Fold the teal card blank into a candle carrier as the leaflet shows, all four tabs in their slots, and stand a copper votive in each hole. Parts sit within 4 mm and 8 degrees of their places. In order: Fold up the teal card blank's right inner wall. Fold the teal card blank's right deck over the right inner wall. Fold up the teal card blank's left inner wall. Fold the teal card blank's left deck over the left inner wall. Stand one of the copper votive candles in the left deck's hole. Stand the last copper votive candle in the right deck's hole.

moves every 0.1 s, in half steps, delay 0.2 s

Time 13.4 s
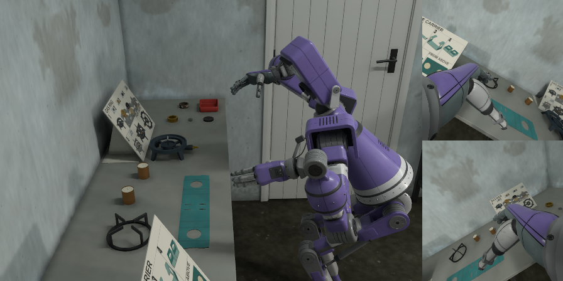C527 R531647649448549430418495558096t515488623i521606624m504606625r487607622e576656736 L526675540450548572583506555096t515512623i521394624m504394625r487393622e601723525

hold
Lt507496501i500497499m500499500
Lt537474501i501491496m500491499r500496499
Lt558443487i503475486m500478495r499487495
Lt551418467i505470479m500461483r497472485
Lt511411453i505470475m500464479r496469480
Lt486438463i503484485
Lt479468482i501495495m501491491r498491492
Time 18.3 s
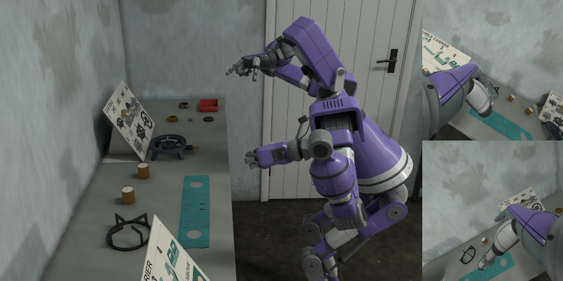C527 R523627635452549427415495553072t515488623i516605624m506544575r490540566e560642719 L525655526445548569580506560000t521456581i517452624m506456574r490460566e602703511

B519537533
B519536532
B518534530
B516531528
B514527524
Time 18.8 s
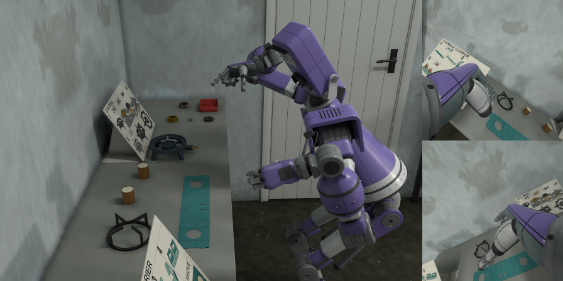C527 R510627604461549422410495543072t515488623i516605624m506544575r490540566e537642693 L524656497438548562573506568000t521456581i517452624m506456574r490460566e603703492

B511521519
B508514513
B504507507
hold
hold
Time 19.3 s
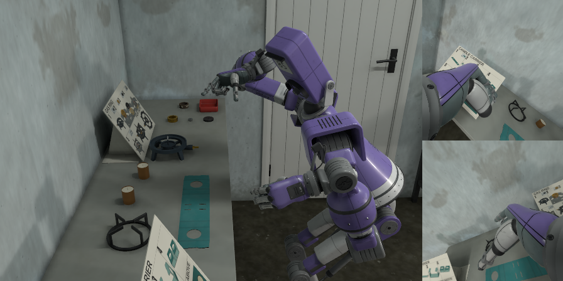C527 R504627585466549420407495536072t515488623i516605624m506544575r490540566e526642678 L525656479434548558568506573000t521456581i517452624m506456574r490460566e604703481

hold
hold
hold
hold
hold
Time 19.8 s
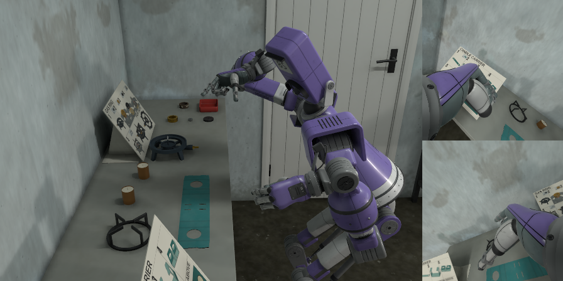C527 R504627586466549420407495536072t515488623i516605624m506544575r490540566e526642678 L525656479433548557568506573000t521456581i517452624m506456574r490460566e604703481

E497501
E482507
E459515
E444521
E449519
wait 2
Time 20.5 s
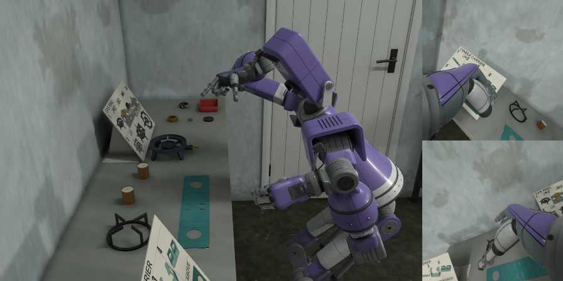C527 R504627586466549420407495536072t515488623i516605624m506544575r490540566e526642678 L525656479433548557568506573000t521456581i517452624m506456574r490460566e604703481

hold
hold
hold
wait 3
R501504498501498498500
R503508495502496494500
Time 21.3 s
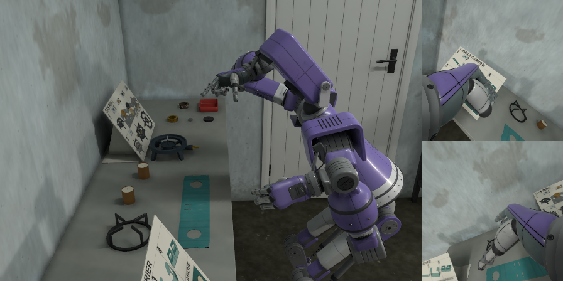C527 R504627586466549420407495536072t515488623i516605624m506544575r490540566e526642678 L525656479433548557568506573000t521456581i517452624m506456574r490460566e604703481

R506514491501492490500
R511518489499488487500e503504505
R516524486500486484500e503504511
R521528485499482479500e506502508
R524532481498480475500e502510507
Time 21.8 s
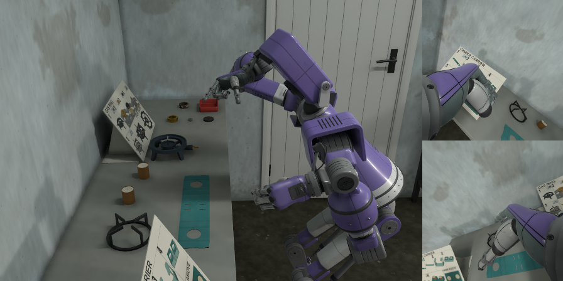C527 R506631583477552417404503529072t515488623i516605624m506544575r490540566e526643679 L525656479433548557568506573000t521456581i517452624m506456574r490460566e604703481

R530530481498478470500e500514508
R537528479497474466500e500512506
R545526479494472461500e503512511
R549522480488472460500e505516512
R555512481485470455500e503520513
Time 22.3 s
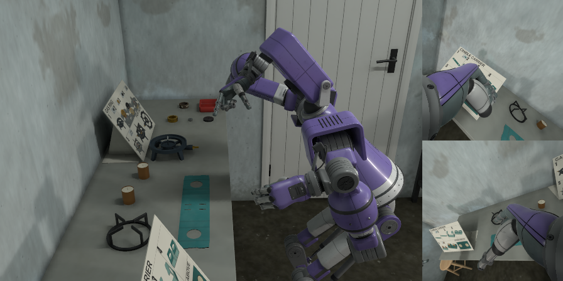C527 R516639578510551414405531508072t515488623i516606624m506544575r490540566e526646681 L525656479433548557568506573000t521456581i517452624m506456574r490460566e605703482

R557500482480470449500e503518511
R558486484475470446500e505518512
R554474490472472443500e507520514
R549456494469474438500e507518514
R537442500464478434500e507520512
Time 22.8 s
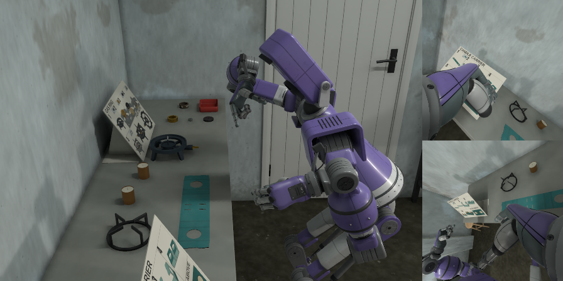C527 R532636573548520415430567476072t515488623i516606624m506544575r490540566e528650684 L525656479433548557568506573000t521456581i517452624m506456574r490460566e604703481

R521428506460484431500e507526514
R501416513457488429500e509524515
R478408519456492424500e509524515
R454406525455498422500e510524517
R431410533455504420500e510522515
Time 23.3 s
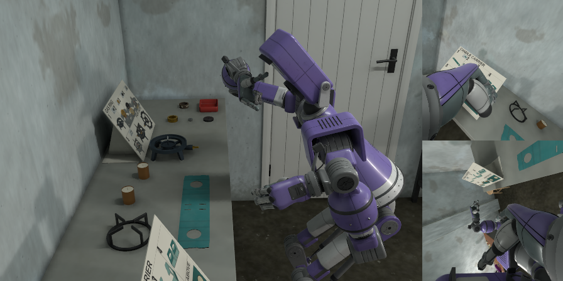C527 R536615575552458426483580442072t515488623i516606624m506544575r490540566e530655688 L526655479433548557568506573000t521456581i517452624m506456574r490460566e604703481

R411418540455508420500e509526513
R395434546459512421500e510522511
R377454550464514418500e510522511
R363476555466516417500e510522511
R355502557471518416500e510524511
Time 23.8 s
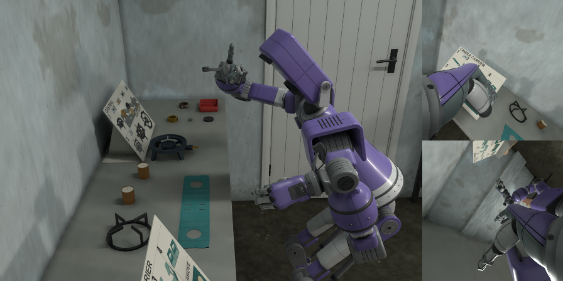C527 R511594587499414449525549416072t515488623i516606624m506544575r490540566e532660691 L525656479433548557568506573000t521456581i517452624m506456574r490460566e604703481

R355528555477520415500e510522511
R364550553481518414500e511520511
R368576552486518412500
R384596548490514414500e513518512
R401612544494512415500e513520512
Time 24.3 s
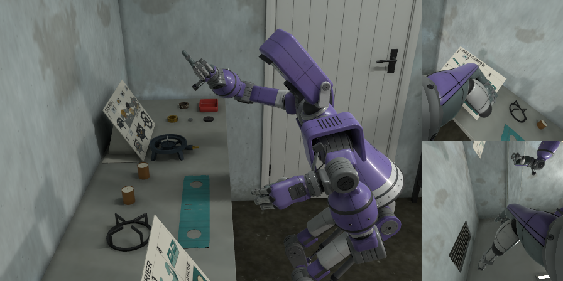C527 R472603602431433472531508405072t515488623i516606624m506544575r490540566e535665694 L525655479433548557568506573000t521456581i517452624m506456574r490460566e604703481

R419624539497508418500e513518512
R432640538502508416500e510512509
R442662547510508409500e511504511
R457684559517510405500e516496517
R479696571520510402500e516490517
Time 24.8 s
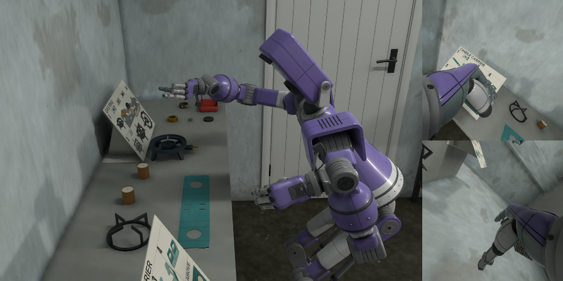C527 R450640613402499481519487403072t515488623i515606624m506544575r490540566e539668697 L525656479433548557568506573000t521456581i517452624m506456574r490460566e604703481

R505684576519510406500e516488517
R531664577518508410500e513488514
R549636573514504417500e515488514
R561612566510502424500e513490512
R567588559506500431500e513490512
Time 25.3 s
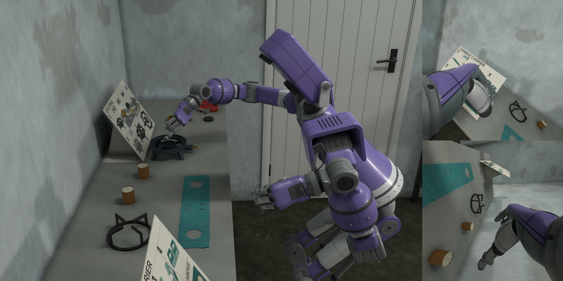C527 R454688633432573492504493400072t515488623i515606624m506544575r490540566e543666701 L525656479433548557568506573000t521456581i517452624m506456574r490460566e604703481

R571570554502500436500e513492512
R566550549500498444500e512494509
R558534538498498454500e507496506
R549524532498498462500e509494506
R545518526497498466500
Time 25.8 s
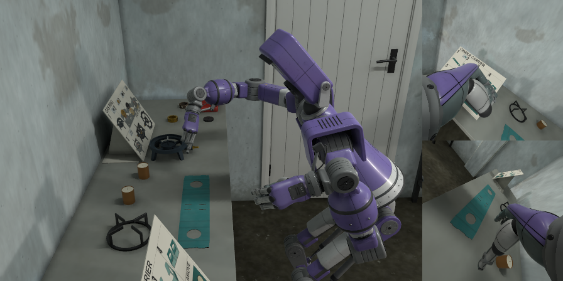C527 R473705646478597492501492400072t515488623i515606624m506544575r490540566e546664704 L525655479433548557568506573000t521456581i517452624m506456574r490460566e604703481

R536510520497498474500
R527506514497498481500
R516502510499498487500
R507502506
R502502501501500498500
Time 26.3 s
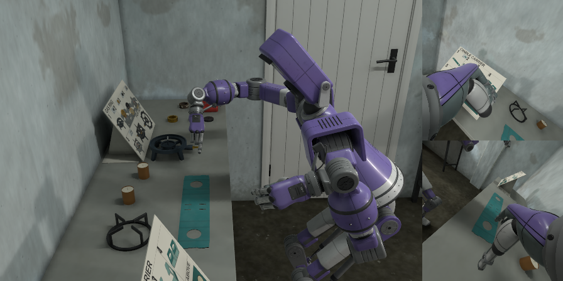C527 R483708651499599489501489401072t515488623i515606624m506544575r490540566e548664705 L525656479433548557568506573000t521456581i517452624m506456574r490460566e604703481

hold
hold
R500504500t500502501i500498501 L475524508495500495500
R500508500t500507501i500493501 L448548517491500487500
R500512500t500512501i500489501 L429564527488498484500
R500512500t500514501i500488501 L423568531486498484500
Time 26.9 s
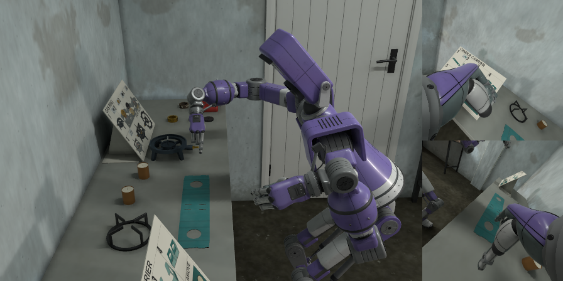C527 R483709651500599490501490401071t515489623i516604624m506544575r490540566e548665705 L522659480435551556568506573000t521456581i517452624m506456574r490460566e605703481

R500514500i500487492 L422574537482500483500
R500516500i500487487 L422574543480502482500
R500518500t500501497i501488483e500498500 L428572551477502486500
R499518502t500504493i501490489 L430572562474504487500
R499518502t500510486i501490495 L433568571472506490500
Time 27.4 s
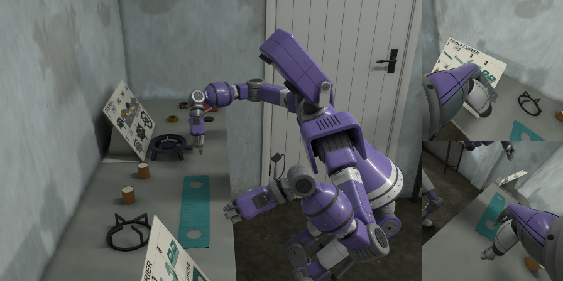C527 R483712651500599490501490401044t515504625i516582615m506544575r490540566e548666705 L503677490444568548569506572000t521456581i517452624m506456574r490460566e602697477

R500520500t500511484i500492499 L441562573471508492500
R500518500t501510488 L452552572472510497500
R500514500t501509494i500498500 L465540563475510500500
R500514500t501506499i500499500 L471538561477510500500e447464490
R500516500t500503499i501494498m500500498r500500499 L473538569473512501500e434526514
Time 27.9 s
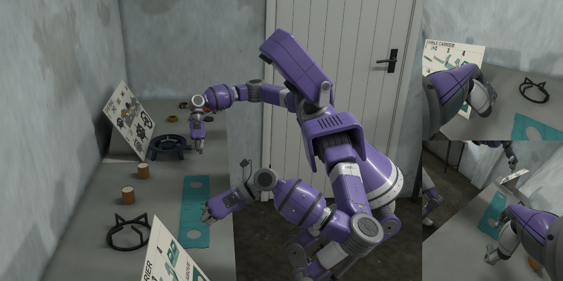C527 R483717651500599490501490401024t516518608i517570608m506544575r490540566e548667705 L489694507452582533575518564000t521456581i517452624m506456574r490460566e592682471

R500520500t500497500i500499500m500500499 L473540586468516504500
R500520500t500503499i500501500 L476536599467518508500
R500522500m500500501 L483534601466520510500
R500520500 L495528598470522511500
R500518500r500500501 L501526596470524513500
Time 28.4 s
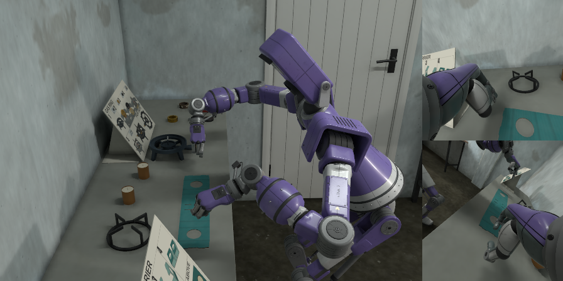C527 R483722651500599490501490401019t517522607i517568607m506544574r490540566e548669704 L482704527453587516581535547000t521456581i517452624m506456574r490460566e574697480

R500516500 L508524595471524515500e472544544
R500514500 L513520590473524516500e480536538
R500514500 L522516589475524516500e486536536
R500514500 L527518586477526517500e495536534
R500512500 L526540575481524516500e511534528
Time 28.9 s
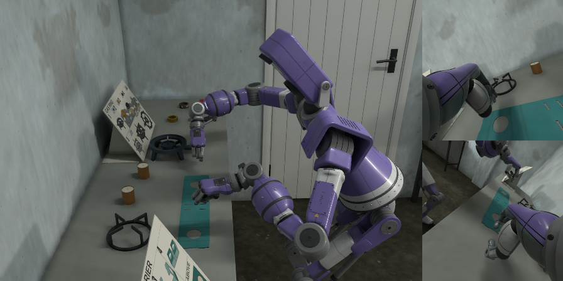C527 R483726651500599490501490401016t517525606i517569607m506544574r490540566e547671704 L484710551444583504582555518000t521456581i517452624m506456574r490460566e567709491

R500510500 L523566562484520512500e525532521
R500508500 L515578537490512508500e531526515
R500506500 L505572514e530516506
R500504500 L500546500
R500502500 L501520498
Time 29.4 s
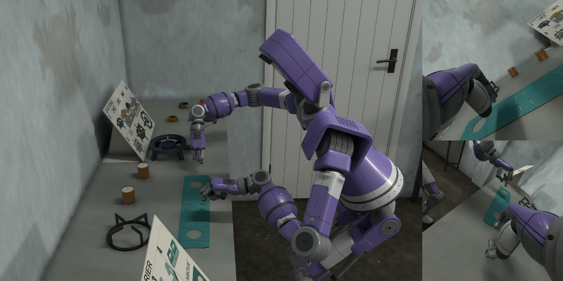C527 R483729651500599490501490401016t517525606i517569607m506544574r490540566e547672704 L489723566436577502577564496000t521456581i517452624m506456574r490460566e572716497

hold
L500500500
hold
hold
L501520502
L503540503
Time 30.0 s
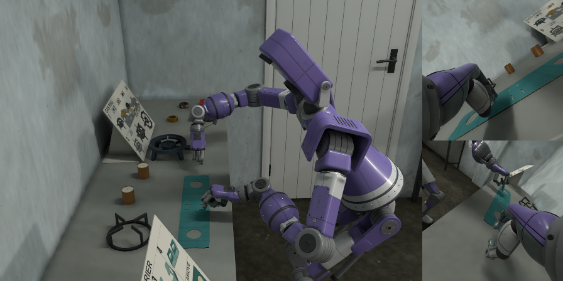C527 R483729651500599490501490401016t517525606i517569607m506544574r490540566e547672704 L489727566436577503577564496000t521456581i517452624m506456574r490460566e573716497

L503542503
L501530502
L498514508
L498508516
L497508526
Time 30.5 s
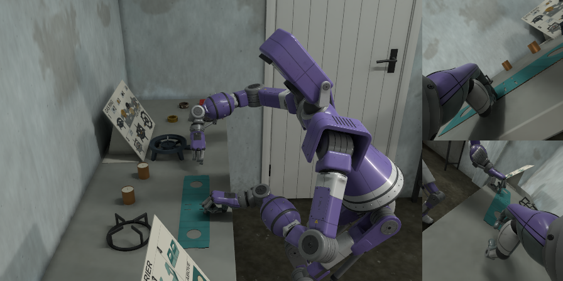C527 R483729651500599490501490401016t517525606i517569607m506544574r490540566e547672704 L489734567435576503576565497000t521456581i517452625m506456574r490460566e576719498

L497508536e484516529
L497506541i500502499e481516532
L496506540i501504499
L496506540
L497508541
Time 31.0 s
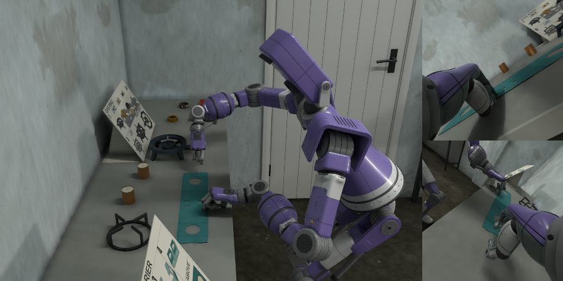C527 R483729651500599490501490401016t517525606i517569607m506544574r490540566e547672704 L488735575435576503576565497000t521456581i517451625m506456574r490460566e573722505

L497508541
L497510536i500504499
L498514524i500505498
L499520512
L499520504i501506498
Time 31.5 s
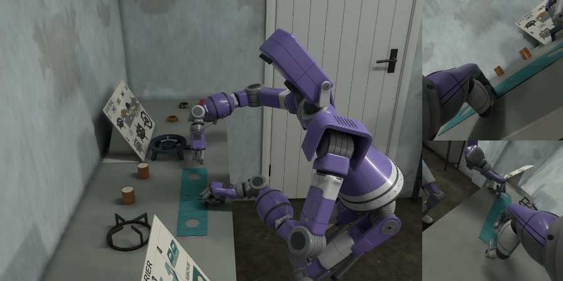C527 R483729651500599490501490401016t517525606i517569607m506544574r490540566e547672704 L488735584435576503576565497000t521456581i517449625m506456574r490460566e570726514

Li501504499
Li501506498
Li501507498
Li501509497
Li502511496
Li502510497
hold
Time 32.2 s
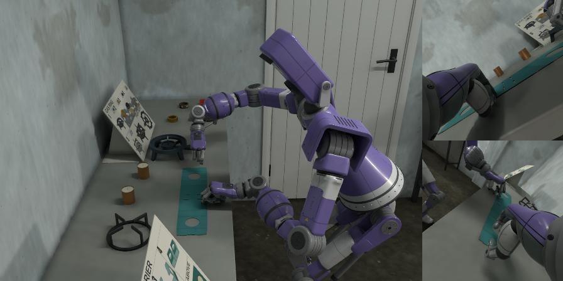C527 R483729651500599490501490401016t517525606i517569607m506544574r490540566e547672704 L488735584435576503575566497000t521456581i517448626m506456574r490460566e571726514

R498506499
R496526501 Li502511496
R493544502 Li502512496
R494542500 L499520504i502513495
R495530497 Li502513495
R496516493500500500500
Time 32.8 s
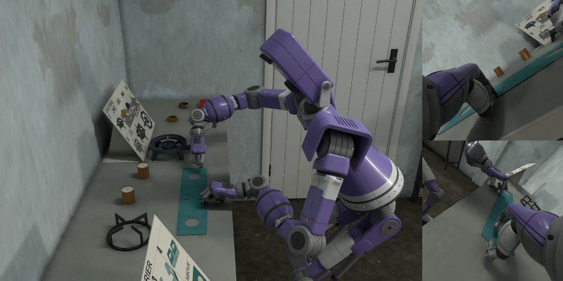C527 R483736651500599490501490401016t517525606i517569607m506544574r490540566e546675702 L488735584434575503575566497000t521456581i517450625m506456574r490460566e571726514

R499506487 Li502512495
R499500487
R499496489
R499490489 L503522505
R500482492e497484503 Li500510496
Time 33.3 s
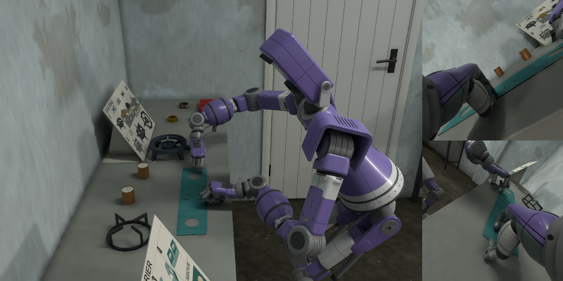C527 R482737649500599490501490401018t517524607i517569607m506544574r490540566e545676701 L487735583434575503575566497000t521456581i518452625m506456574r490460566e570726514

R500474492t501502499e497482503
R499466489t501503498 Li501511496
R500456485
R499452481t500505498 Li502510496
R501452473t500505498 Li502512495
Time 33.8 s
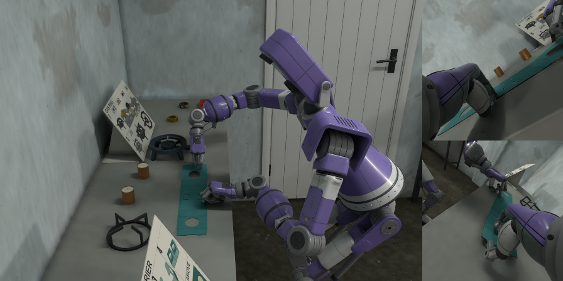C527 R482730648500599490501490401019t517522607i517569607m506544574r490540566e545672702 L487735584434575503575566497000t521456581i517451625m506456574r490460566e570726514

R500454467
R500460463t500506498
R499470465498498499500
R499492496488498499500t500506499
R498518531476500498500
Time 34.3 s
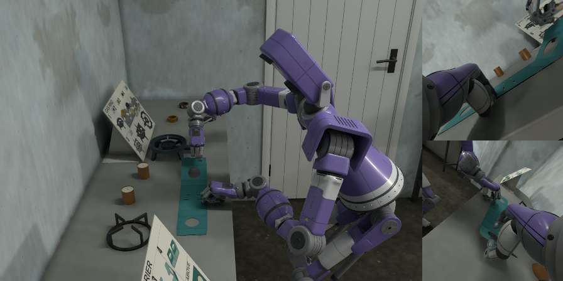C527 R482719641500599490501490401018t517524605i517569607m506544574r490540566e544668702 L488735584434575503575566497000t521456581i517450625m506456574r490460566e571726514

R499540551469500498500 Li503514494
R497550549471500499500e517534505
R497552534477500500500t500498501e507528498 Li502515494
R497554518482500499500t500496501 Li498514494
R498542493488500499500 Li497514494
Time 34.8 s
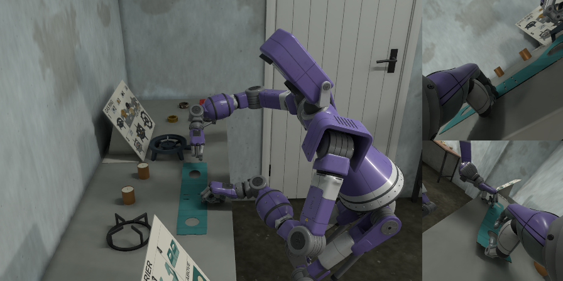C527 R482727649500595468501468405013t517529605i517569607m506544574r490540566e548676703 L487735584434575503575566497000t521456581i523450625m506456574r490460566e571726514

R499528481 Li498515493
R499512481
R500506492500500500500
Rt500499501 Li504516493
hold
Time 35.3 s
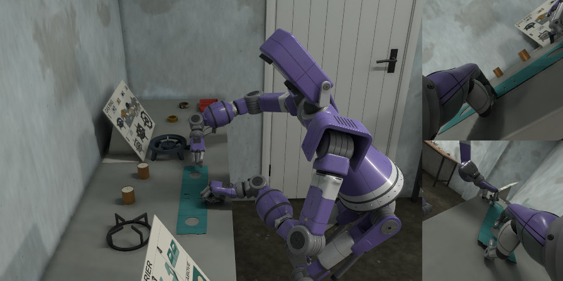C527 R482734647501593463501463407016t517525606i517569607m506544574r490540566e547680701 L487735585434575504575566497000t521456581i517451625m506456574r490460566e570726514

R498500499502500501500
R500502506510502501500
R503506513521502499500 Li504516493
R504508516529502499500
R502508515529502501500
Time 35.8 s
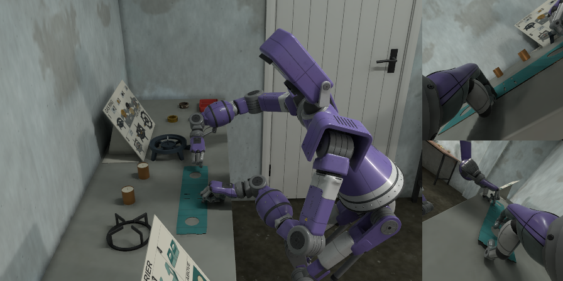C527 R483734648500595469500469405017t517524607i517569607m506544574r490540566e547678702 L487735585434575504575566497000t521456581i517451625m506456574r490460566e570726514

R503510513525500500500 Li504517493
R501510511521500499500t500500499
R501512504515500500500
R500512500
R500510492
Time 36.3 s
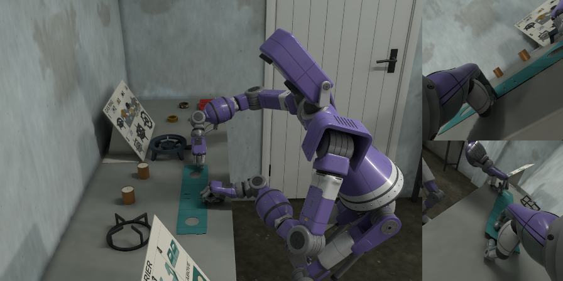C527 R484737652500599489500489401017t517524606i517569607m506544574r490540566e547675703 L487735585434575504575566497000t521456581i517453624m506456574r490460566e570726514

R500504485e498494499
R500498485t500500501
R499496487
R498490491t500501501
R498484493
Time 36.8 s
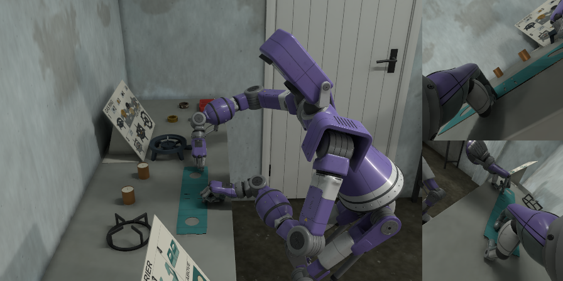C527 R484737650500599490500490401018t517524607i517569607m506544574r490540566e547674703 L487735585434575504575566497000t521456581i517453624m506456574r490460566e570727514

R500474494t500502499
R500466492
R499458487t500503498
R498454483 Li503514494
R498452477t500504499
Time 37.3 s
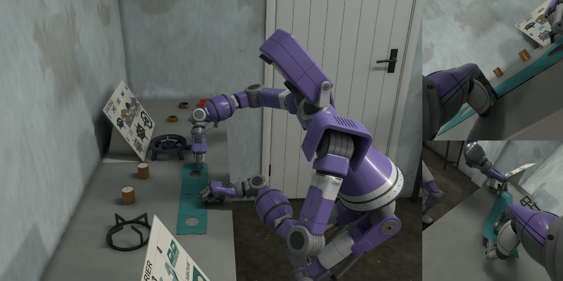C527 R484730649500599490500490401018t517523607i517569607m506544574r490540566e547672704 L487734585434575503575566497000t521456581i517453624m506456574r490460566e570727514

R499452471
R499460467 Li503512495
R498470468498500499500
R499492498488500499500e505498503
R498514531475500500500 Li502512495
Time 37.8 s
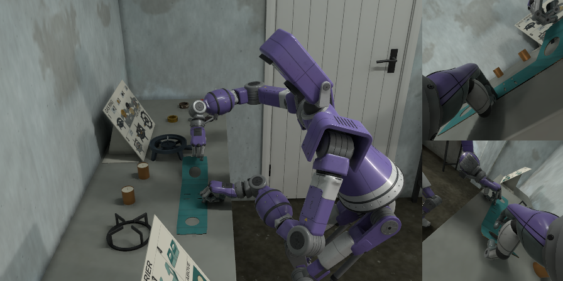C527 R484719642500599490500490401017t517524606i517569607m506544574r490540566e546668703 L487735585434575503575566497000t521456581i517453624m506456574r490460566e570727514

R499536551469500500500 Li502511495
R499548549471500501500
R499554533477500500500t500499500 Li499511495
R498554516484500500500t500498500
R498540493490500499500
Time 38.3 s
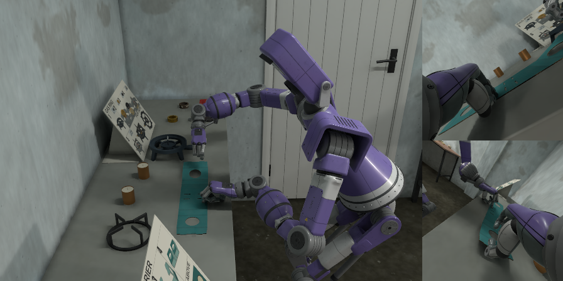C527 R484727651500595468500468405015t517527606i517569607m506544574r490540566e550675705 L487734584434575503575566497000t521456581i520453624m506456574r490460566e570726514

R499528481494500498500
R498514485
Li496509495
Li496509496
R500500500 Li497508496
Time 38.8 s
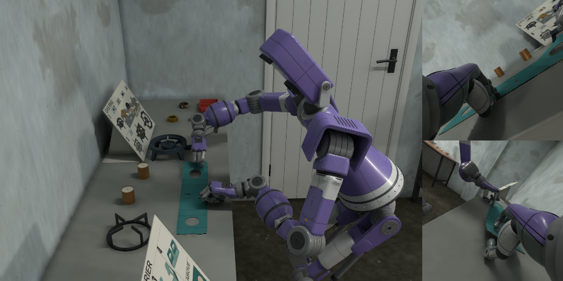C527 R484734648500593463500463407016t517525606i517569607m506544574r490540566e549679703 L487734584434575503575566497000t521456581i522453624m506456574r490460566e570726514

R500500500502500501500 Li501511495
R501502496515500500500
R502504494527500499500e495474505 Li501510496
R502506492535500501500 Li500509496
R502506492539500500500 Li500510496
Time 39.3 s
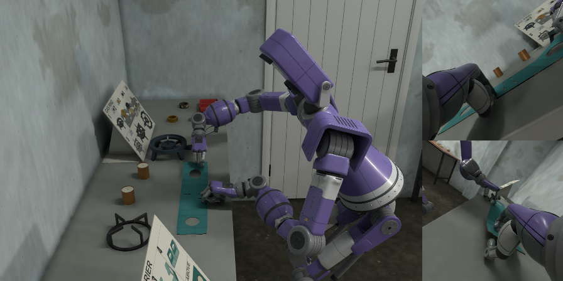C527 R484734648500596471500471404016t517525606i517569607m506544574r490540566e548677703 L488735585434575504575566497000t521456581i517450625m506456574r490460566e570727514

R501504490539500500500
R499504487537500500500 Li500510496
R498504483539500500500 Li501511496
R499502481539500500500
R500498477539500500500t500501500i499502502e465470474 Li501512495
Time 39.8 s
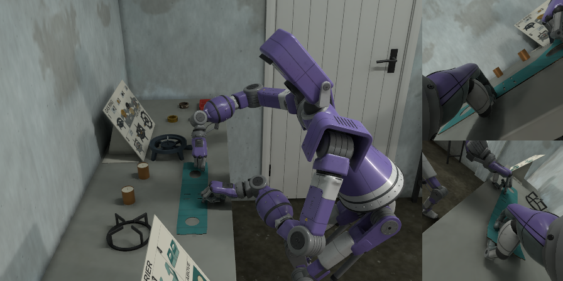C527 R485735647500600506500506400017t517524607i518567606m506544574r490540566e544671702 L488735585434575504575566497000t521456581i517449625m506456574r490460566e570727514

R499496473537498502500i499503503 Li503515494
R499498467527498501500
R501502459i499504503
R501506459492500498500 Li503515494
R500508463473500499500t500502498i500501500 Li503516493
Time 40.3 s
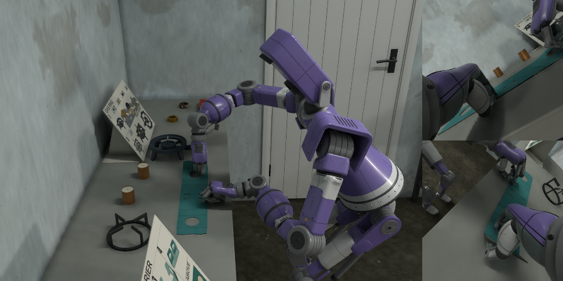C527 R485734642500595531500531405018t517524607i517570609m506544574r490540566e537666695 L488735585434575503575566497000t521456581i517451625m506456574r490460566e570727514

R501510471463500498500i500499499
R499510479463500498500t499504497 Li503515494
R499512487465500499500i500499499
R498512491469500500500
hold
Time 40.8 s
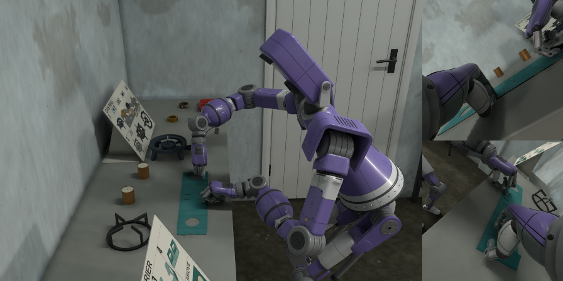C527 R485736634500600504500504400017t517525605i517570608m506544574r490540566e540672697 L487735584434575503575566497000t521456581i517453624m506456574r490460566e570726514

R498506499494500500500 Li503514494
Rt500501501
Rt500500501
R498502499t501499502 Li503512495
hold
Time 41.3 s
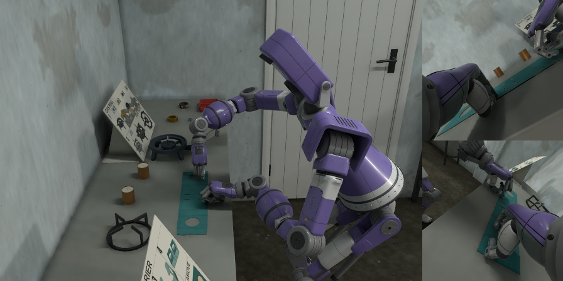C527 R485737633500600496500496400015t516527605i517570608m506544574r490540566e541674698 L487734584434575503575566497000t521456581i517453624m506456574r490460566e570726514

hold
R500502500502500499500t500498501 Li502511495
R499498502511500499500e491484495
R500494506523500500500t500497502
R497492510531500500500
